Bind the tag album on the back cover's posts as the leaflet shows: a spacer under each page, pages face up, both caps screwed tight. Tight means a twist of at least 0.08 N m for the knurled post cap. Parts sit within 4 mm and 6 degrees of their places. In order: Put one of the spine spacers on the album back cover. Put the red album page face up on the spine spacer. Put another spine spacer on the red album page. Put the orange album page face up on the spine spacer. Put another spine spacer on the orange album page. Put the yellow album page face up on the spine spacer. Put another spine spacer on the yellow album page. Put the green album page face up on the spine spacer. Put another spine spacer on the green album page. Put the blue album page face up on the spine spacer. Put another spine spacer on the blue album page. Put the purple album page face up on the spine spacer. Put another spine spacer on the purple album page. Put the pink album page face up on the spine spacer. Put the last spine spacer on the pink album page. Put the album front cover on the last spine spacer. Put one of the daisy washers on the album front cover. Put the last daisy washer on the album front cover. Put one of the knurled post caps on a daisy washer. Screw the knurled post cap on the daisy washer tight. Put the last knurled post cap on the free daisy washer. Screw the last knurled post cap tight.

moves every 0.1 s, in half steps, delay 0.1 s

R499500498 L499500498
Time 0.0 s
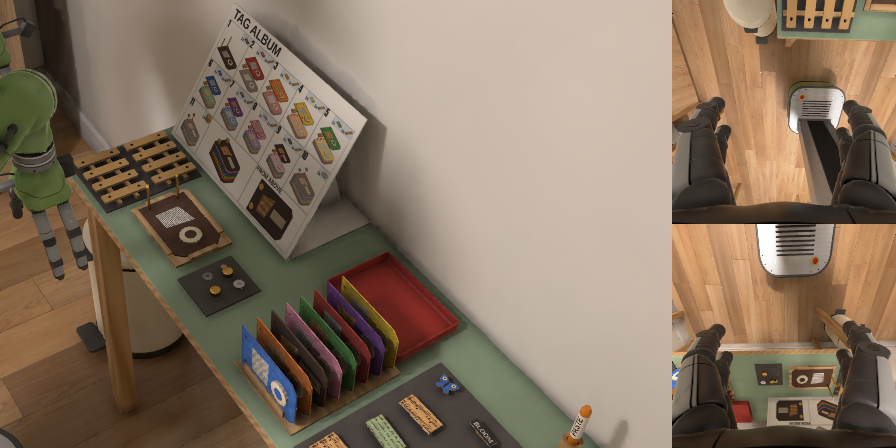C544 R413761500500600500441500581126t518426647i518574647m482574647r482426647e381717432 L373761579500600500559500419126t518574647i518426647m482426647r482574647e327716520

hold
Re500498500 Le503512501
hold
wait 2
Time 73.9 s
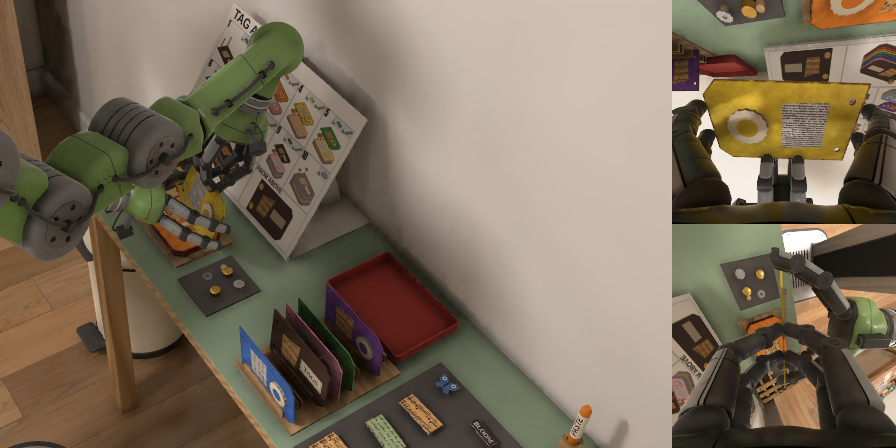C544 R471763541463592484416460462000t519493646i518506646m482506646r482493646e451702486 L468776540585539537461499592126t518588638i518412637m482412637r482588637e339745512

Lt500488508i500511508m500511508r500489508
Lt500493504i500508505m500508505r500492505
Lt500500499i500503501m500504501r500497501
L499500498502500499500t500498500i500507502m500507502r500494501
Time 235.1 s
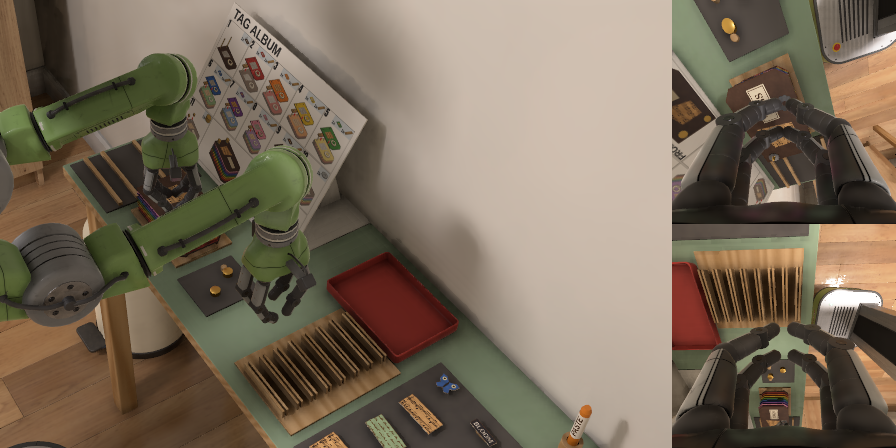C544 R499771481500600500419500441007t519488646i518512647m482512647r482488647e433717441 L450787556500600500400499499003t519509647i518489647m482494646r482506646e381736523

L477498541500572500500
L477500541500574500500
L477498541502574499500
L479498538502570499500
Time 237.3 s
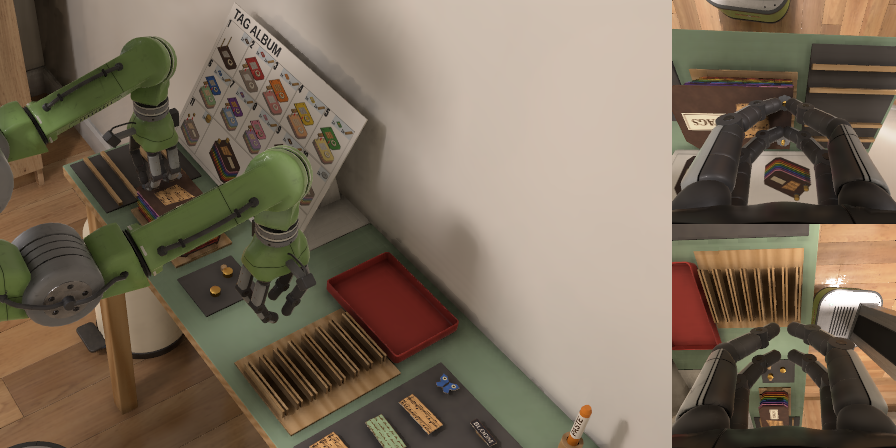C544 R499771481500600500419500441007t519488646i518512647m482512647r482488647e433717441 L442792571499600500441499580003t519509647i518489647m482494646r482506646e380740527

Lt500502499i500500498m500496500r500505500
L499498498t500506500i500496499m500492501r500509501
Lt500507500i500495500m500492501r500509501
Lm500494501r500506501
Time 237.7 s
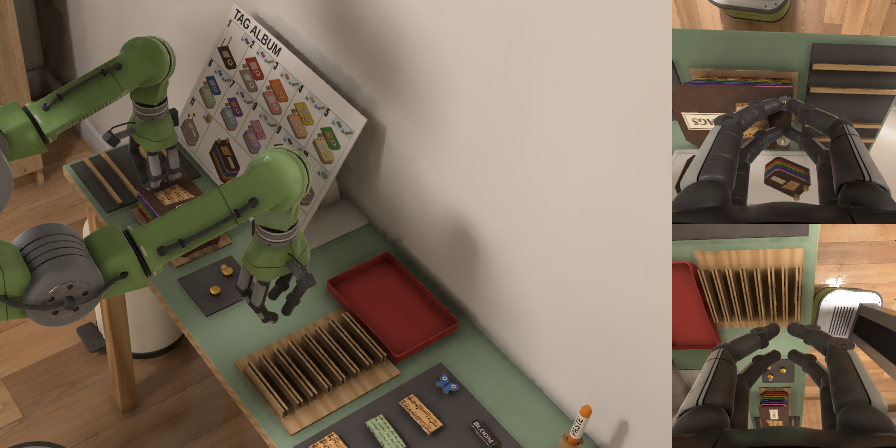C544 R499771481500600500419500441007t519488646i518512647m482512647r482488647e433717441 L442792571500600500441500580011t519514647i518487646m482488646r482513646e380740527

Lt500502500
Li500499500
hold
hold
L497486499
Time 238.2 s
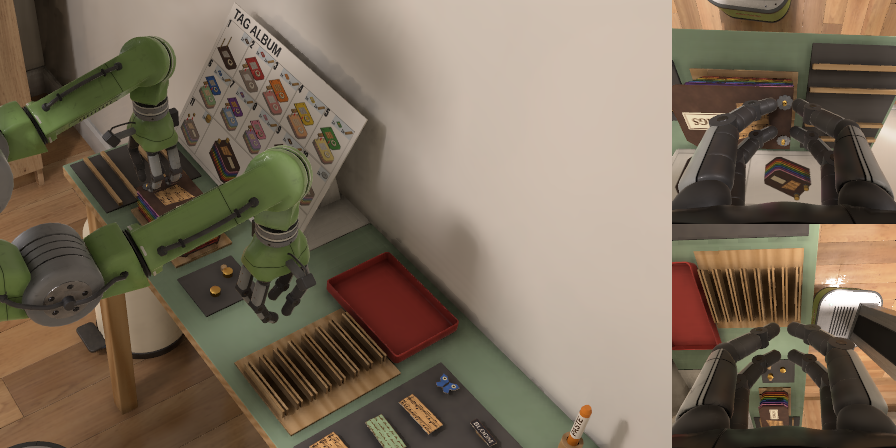C544 R499771481500600500419500441007t519488646i518512647m482512647r482488647e433717441 L442792571500600500441500580015t519516647i518485647m482485647r482515647e380740527

L501474496500498500500t500502500i500497500m500497500r500503500
L510474486500490500500t500506500i500494500m500493500r500506500
L524478471500480500500m500494500r500506500
L546486452500466500500
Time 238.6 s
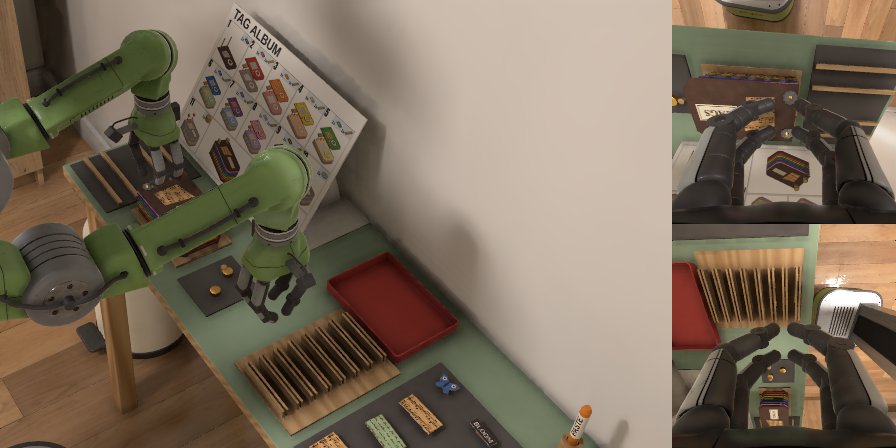C544 R499771481500600500419500441007t519488646i518512647m482512647r482488647e433717441 L444787568500600500434500576024t519520647i518480647m482480647r482520647e381738526

L563496434500456500500
L571498425500452500500
L572498423497450499500
L573498425497448499500
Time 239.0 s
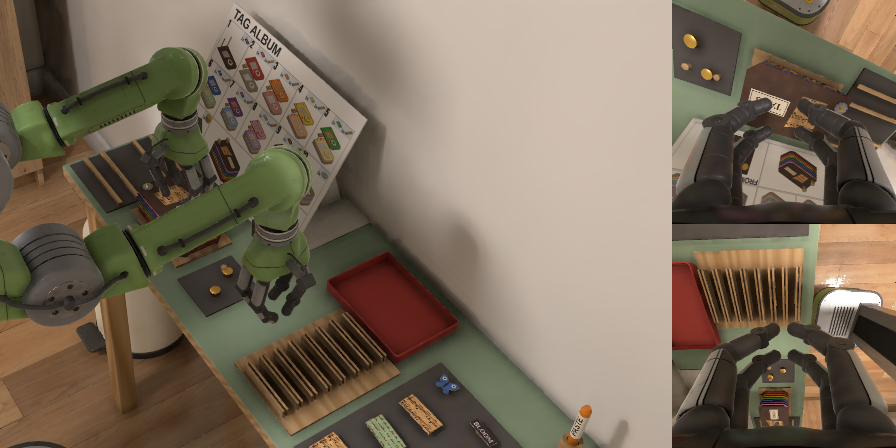C544 R499771481500600500419500441007t519488646i518512647m482512647r482488647e433717441 L462787551499600500410500543027t519522647i518479647m482479647r482521647e389735525

L569498426499448498500
L561500434499450498500
L550508446499454498500
L535524464499468498500
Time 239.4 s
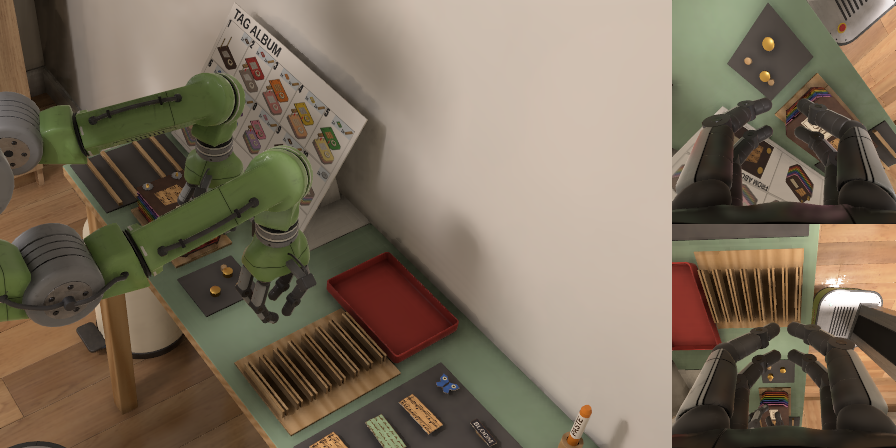C544 R499771481500600500419500441007t519488646i518512647m482512647r482488647e433717441 L475788538499600500400499509027t519522647i518479647m482479647r482521647e399731522

L520538477499482498500
L509548489499488498500
L501552497499490498500
L496544501499494498500
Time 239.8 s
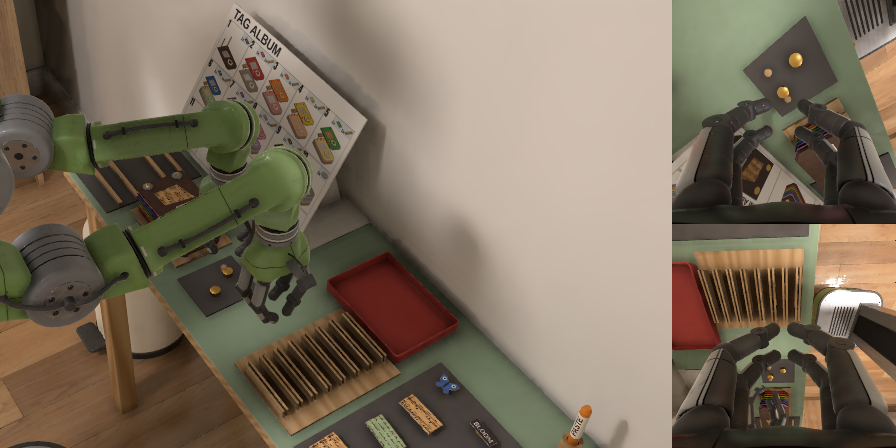C544 R499771481500600500419500441007t519488646i518512647m482512647r482488647e433717441 L477799536499600500400499500027t519522647i518479647m482479647r482521647e402732521

L496532501499496498500
L498516501
hold
hold
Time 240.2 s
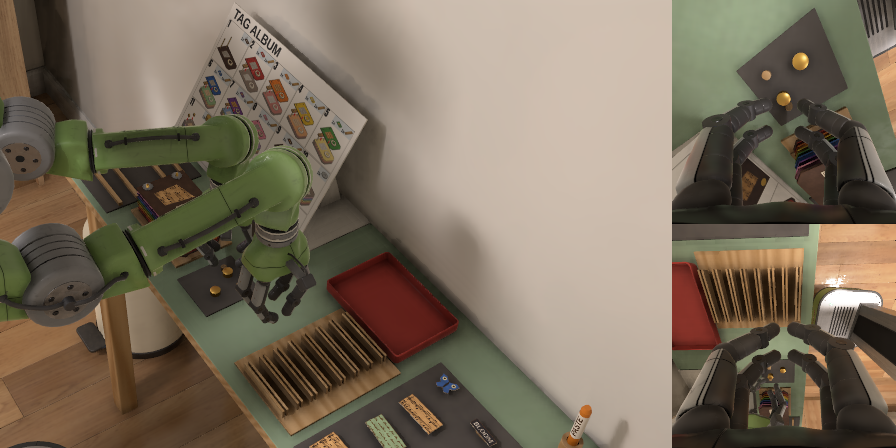C544 R499771481500600500419500441007t519488646i518512647m482512647r482488647e433717441 L477802536500600500400500498027t519522647i518479647m482479647r482521647e402732521

hold
Re503490501 L498508501e502486499
L498518501e504488501
L500520500
L497518499502498499500
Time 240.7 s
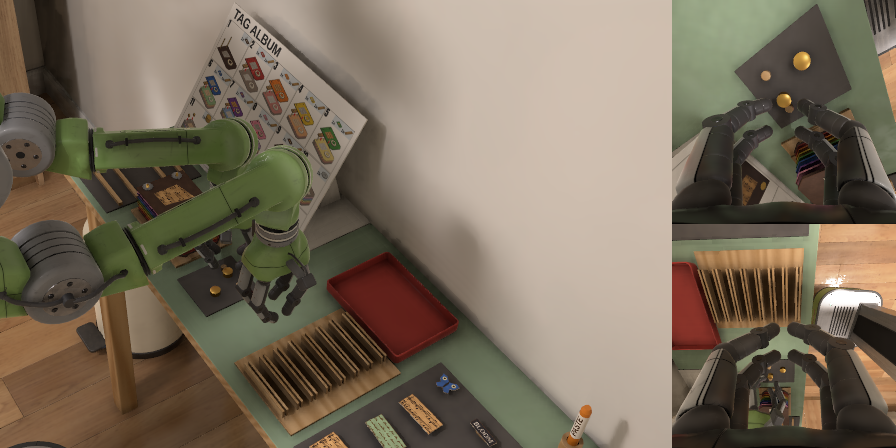C544 R499771481500600500419500441007t519488646i518512647m482512647r482488647e433716441 L477806536500600500400500498027t519522647i518479647m482479647r482521647e403731522

L499514498
L497512499
L498506501
hold
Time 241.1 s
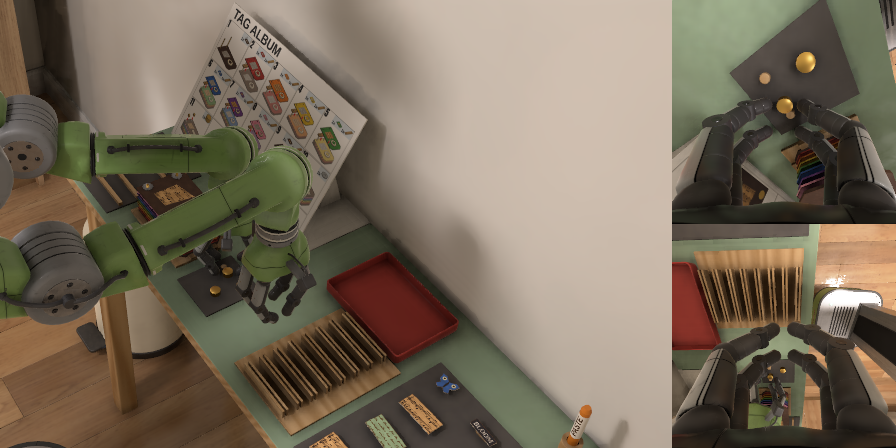C544 R499771481500600500419500441007t519488646i518512647m482512647r482488647e433716441 L477808536500600500400500498027t519522647i518479647m482479647r482521647e403731521

hold
Lt500497500i500503500m500503500r500497500
Lt500495500i500505500m500505500r500495500
Lt500495500m500505500r500495500
Lt500495500i500505500m500505500r500495500
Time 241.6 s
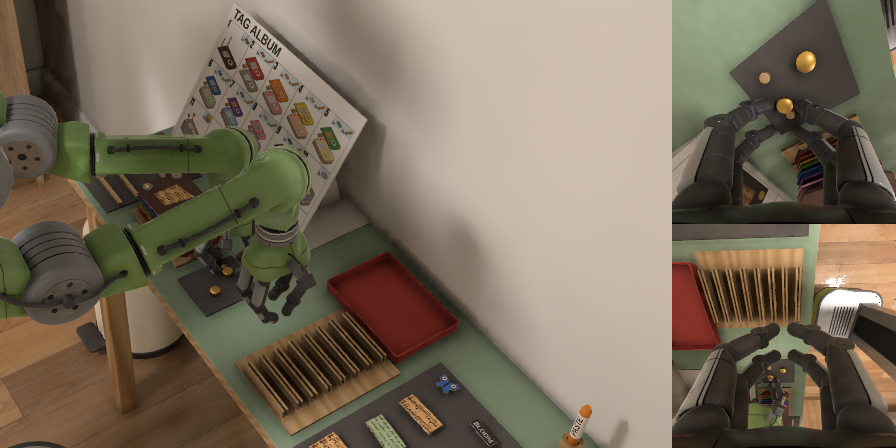C544 R499771481500600500419500441007t519488646i518512647m482512647r482488647e433716441 L477808536500600500400500498018t519517647i518483647m482483647r482517647e403732521

Lt500495500i500505500m500505500r500495500
Lt500495500i500505500m500505500r500495500
Lt500500499i500500499m500500499r500495500
Lt500501499i500500499m500500499r500495500
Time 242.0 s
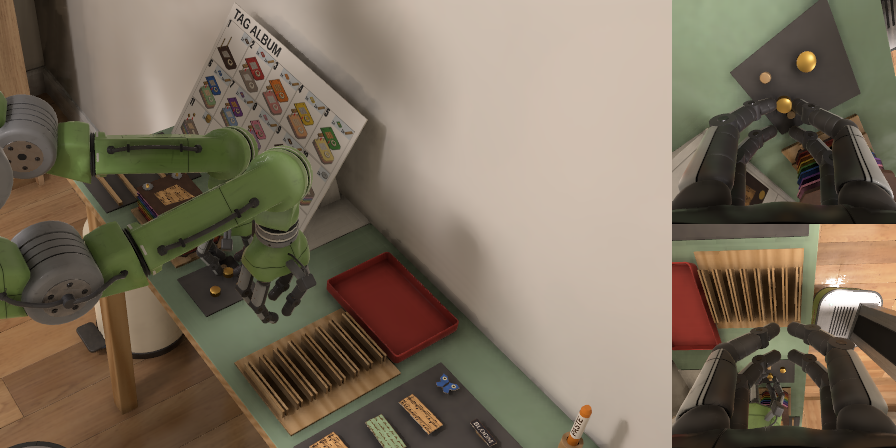C544 R499771481500600500419500441007t519488646i518512647m482512647r482488647e433716441 L478808536500600500400500498016t519515647i518484647m482484647r482512647e403731521

Lr500495500
Lr500495500
Lr500495500
Lt500498500i500503500m500504499r500497499
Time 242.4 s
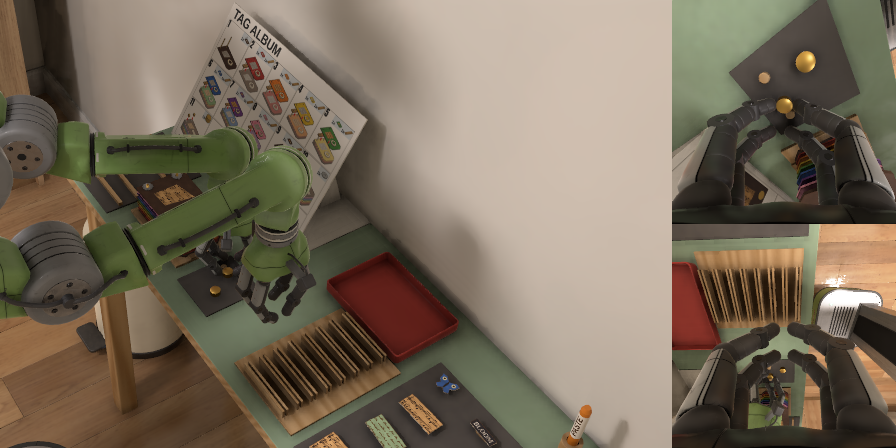C544 R499771481500600500419500441007t519488646i518512647m482512647r482488647e433716441 L477808536500600500400500498017t519516647i518484646m482483647r482507647e403732521

Lt500494498i500508497m500509497r500494496
Lt500493497i500510496m500511496r500492495
hold
Lt500495498i500506498m500503499r500498499
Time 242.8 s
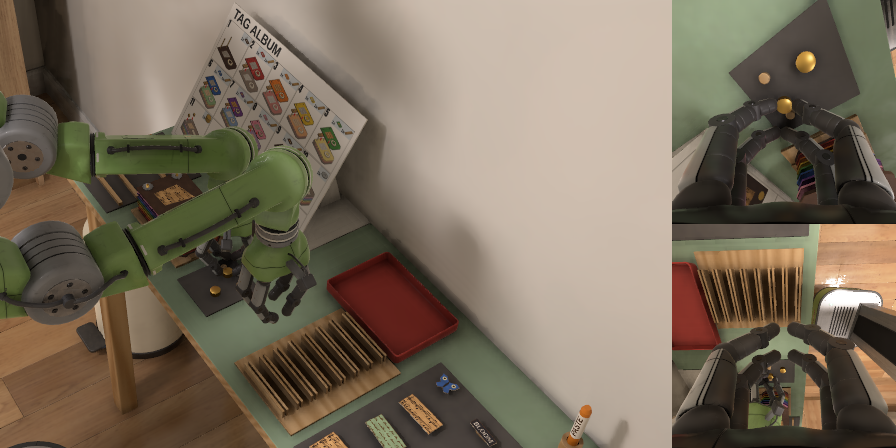C544 R499771481500600500419500441007t519488646i518512647m482512647r482488647e433716441 L477808536500600500400500498013t519515646i518485646m482490645r482503644e403732521

Lt500497499i500504499m500500501r500500501
hold
L498492501m500501500
L498484501
L497474499499502498500
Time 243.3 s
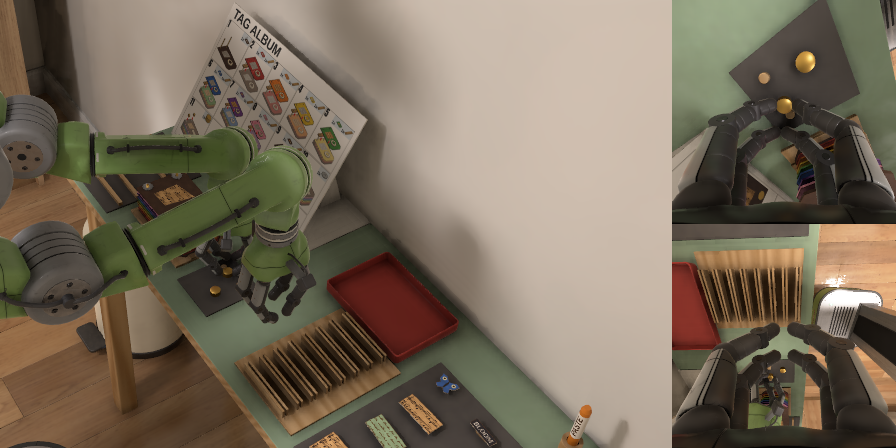C544 R499771481500600500419500441007t519488646i518512647m482512647r482488647e433716441 L478807536500600500400500498014t519515646i518485646m482489646r482504645e402731521

L497466499500504500500
L498448501500508500500
L497430503500510500500
L489426518500516500500
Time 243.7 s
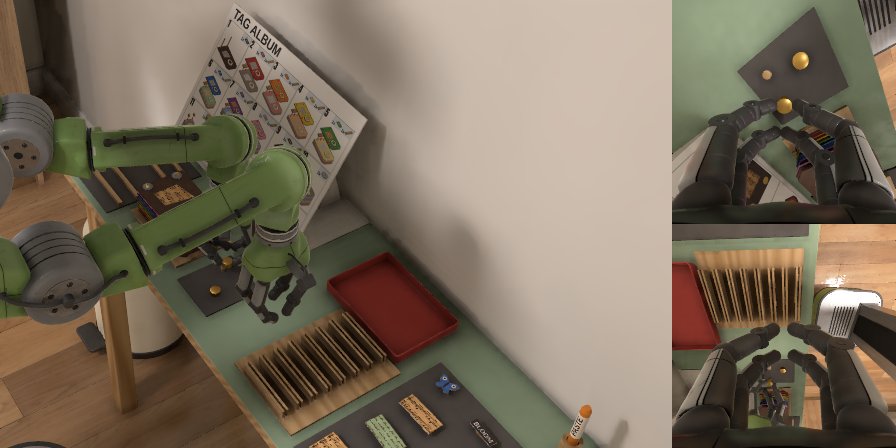C544 R499771481500600500419500441007t519488646i518512647m482512647r482488647e433716441 L477796536501600500400501503014t519515646i518485646m482489645r482504645e401730521

L478432536499524503500t500496499i500506498m500502499r500498499
L466458559499538503500t500495499i500507498m500503499r500497499
L458486578501550502500i500508497m500504498r500496498
L453498590501554502500t500494498i500509497m500505498r500495498
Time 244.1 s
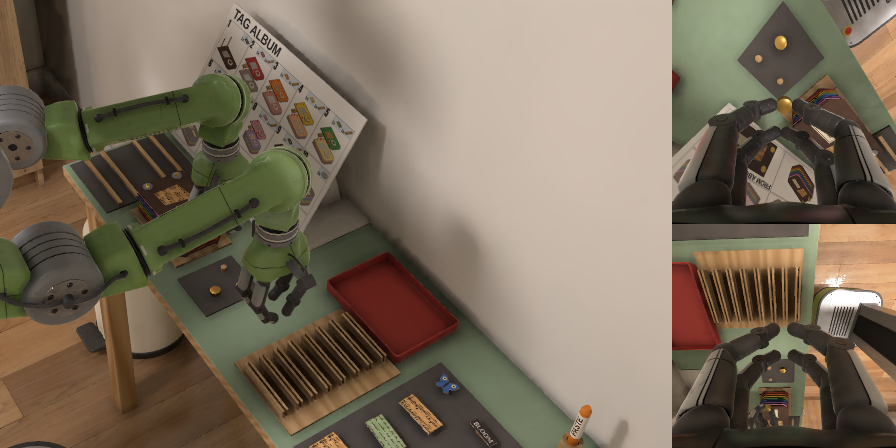C544 R499771481500600500419500441007t519488646i518512647m482512647r482488647e433716441 L471786548501600500405501530014t519515646i518485646m482490645r482503645e397729525

L450500593501554502500t500493497i500510496m500506497r500495497
L449500592500552500500i500510497
L451498589502550499500m500506498r500494498
L456498581502546499500
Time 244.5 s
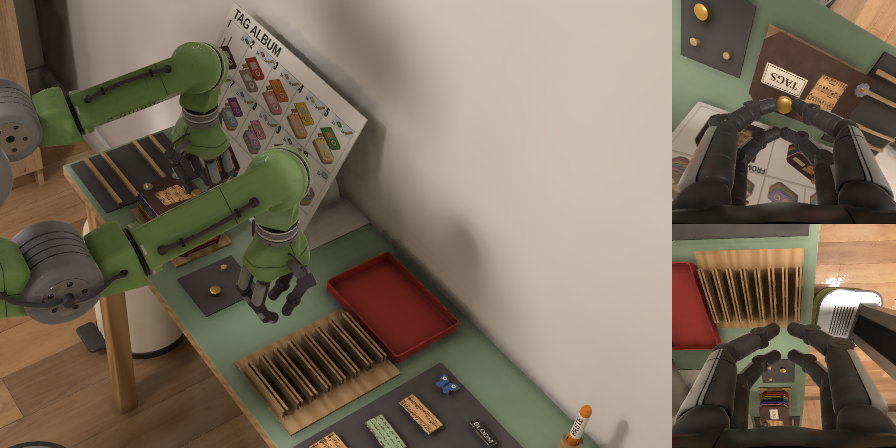C544 R499771481500600500419500441007t519488646i518512647m482512647r482488647e433716441 L460787568501600499424501565013t519514646i518485646m482490645r482503644e392731531

L463498568503540501500
L474502544503528501500
L484506524502516499500
L493512513t500495498i500509497m500505498r500496498
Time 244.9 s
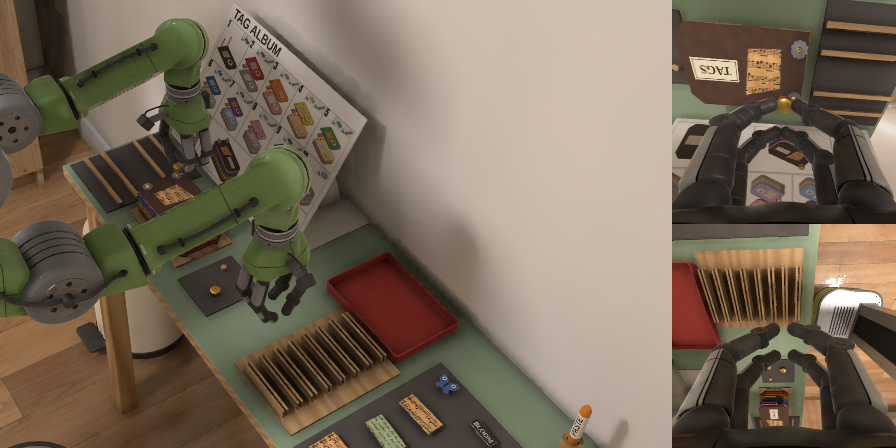C544 R499771482500600500419500441007t519488646i518512647m482512647r482488647e433716441 L454787579501600500440501580013t519514646i518485646m482490645r482502645e391732535

L495518506t500497499i500506498m500501499r500499499
L498512501501500502500r500500499
L497504499
Li500505498m500502500r500499500
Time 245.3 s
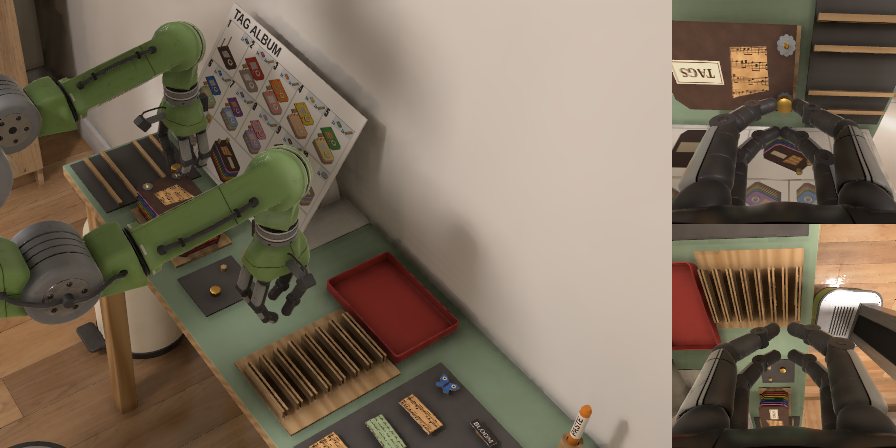C544 R499771481500600500419500441007t519488646i518512647m482512647r482488647e433716441 L454790580500600500441500581014t519515646i518485646m482489645r482503645e391732535

hold
hold
L499500498
L502502499
L502504499
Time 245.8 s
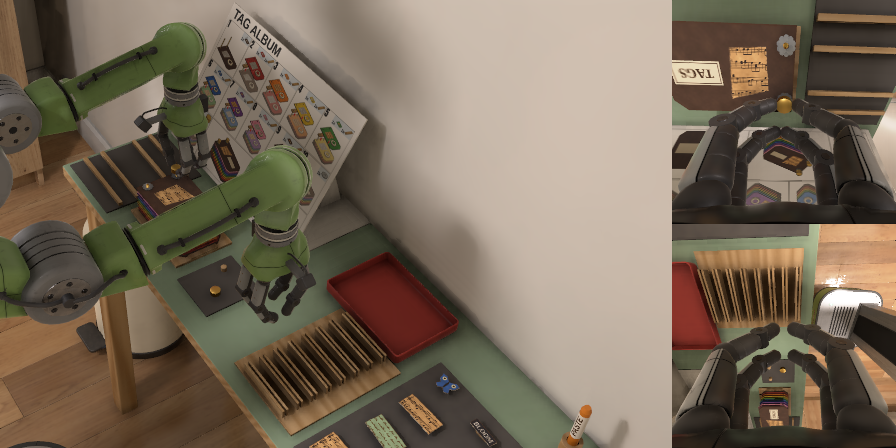C544 R499771481500600500419500441007t519488646i518512647m482512647r482488647e433716441 L454791580500600500441500581014t519515646i518485646m482489646r482503645e391732535

L499502498
L497502499
L497502499
L499502498
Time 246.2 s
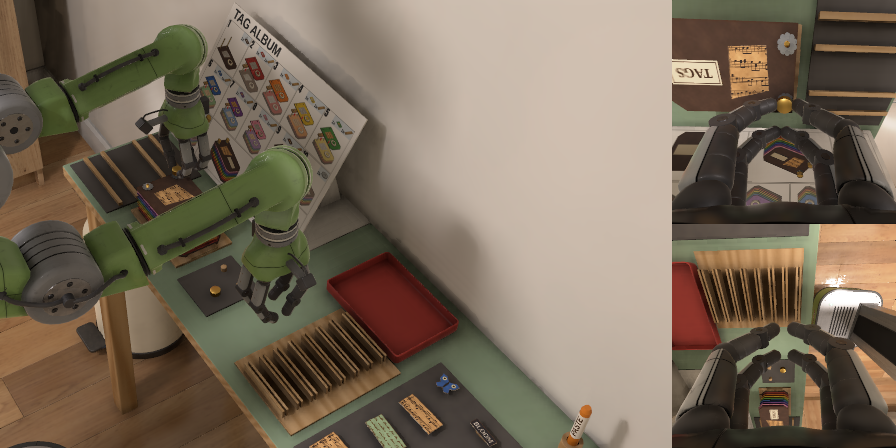C544 R499771481500600500419500441007t519488646i518512647m482512647r482488647e433716441 L454792580500600500441500581014t519515646i518485646m482489646r482503645e391733535

L499502498
L499504498
L497506499
hold
